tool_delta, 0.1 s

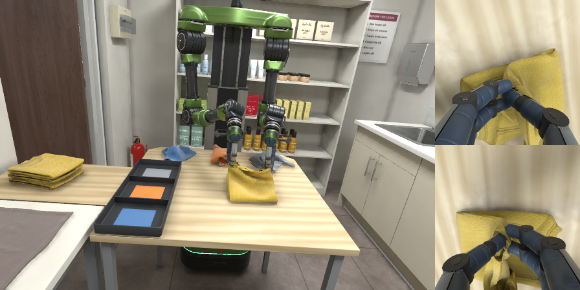R 94 433 998, 0 97 -25, -8 25 97, 0, tips 0 -8 145, 12 5 147, -12 4 146. L 251 437 997, 1 97 -25, -33 -23 -91, 0, tips 0 2 143, 12 -3 147, -12 -1 145. Base. Camera 534, 3 34 94, 100 -8 0

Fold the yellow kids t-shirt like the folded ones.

R499518512503500500500t500526485i500479489m500481490 L494486511497501500500t500480488i500521488m500515492 B500500500
